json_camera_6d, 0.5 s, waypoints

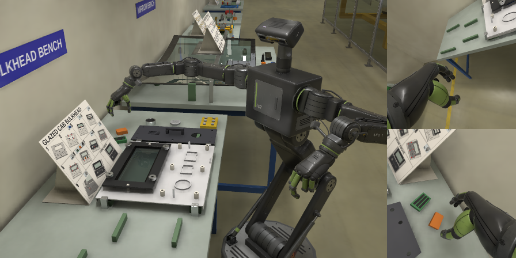R -380 -89 1869, 2 90 43, -91 19 -37, 75, tips 15 2 124, 24 91 126, 6 92 125, -10 40 66, -22 39 59. L 337 189 1097, 1 90 43, 92 -18 35, 44, tips 15 -17 124, 23 -76 126, 6 -76 125, -10 -40 66, -22 -39 59. Base. Camera 846, -1 -90 -43
{"right": {"position": [-0.380, -0.089, 1.869], "rotation": [0.419, 0.381, -0.824, -0.908, 0.193, -0.372], "gripper": 0.075, "thumb": [0.015, 0.002, 0.124], "index": [0.024, 0.091, 0.126], "middle": [0.006, 0.092, 0.125], "ring": [-0.010, 0.040, 0.066], "little": [-0.022, 0.039, 0.059]}, "left": {"position": [0.337, 0.189, 1.097], "rotation": [-0.392, -0.395, 0.831, 0.920, -0.178, 0.350], "gripper": 0.044, "thumb": [0.015, -0.017, 0.124], "index": [0.023, -0.076, 0.126], "middle": [0.006, -0.076, 0.125], "ring": [-0.010, -0.040, 0.066], "little": [-0.022, -0.039, 0.059]}, "base": [0.000, 0.000, 0.000]}

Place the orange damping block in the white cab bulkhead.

{"right": {"position": [-0.385, 0.003, 1.912], "rotation": [0.427, 0.386, -0.818, -0.904, 0.194, -0.380], "gripper": 0.075, "thumb": [0.015, 0.001, 0.125], "index": [0.024, 0.091, 0.126], "middle": [0.006, 0.092, 0.125], "ring": [-0.010, 0.040, 0.066], "little": [-0.021, 0.039, 0.060]}, "left": {"position": [0.337, 0.188, 1.098], "rotation": [-0.392, -0.394, 0.831, 0.920, -0.177, 0.350], "gripper": 0.044, "thumb": [0.015, -0.017, 0.124], "index": [0.023, -0.076, 0.126], "middle": [0.006, -0.076, 0.126], "ring": [-0.010, -0.040, 0.065], "little": [-0.021, -0.039, 0.060]}, "base": [0.000, 0.000, 0.000]}
